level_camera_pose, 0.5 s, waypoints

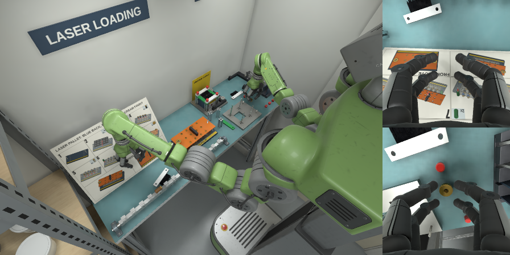R 377 853 928, 0 100 0, 89 0 46, 26, tips 18 -21 147, 18 21 147, -18 21 146, -18 -21 147. L -247 757 428, 1 100 -1, -74 0 -68, 29, tips 18 23 146, 18 -23 147, -18 -23 146, -18 23 147. Base. Camera 874, 0 78 62, 100 0 0
R594713482500600500589500546026t500500500i500500500m500500500r500500500 L438689357501600499426500432029t500500500i500500500m500500500r500500500 B500500500

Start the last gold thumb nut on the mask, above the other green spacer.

R594716482500600500589500546014t500507500i500495500m500495500r500505500 Lt500499500r500499500
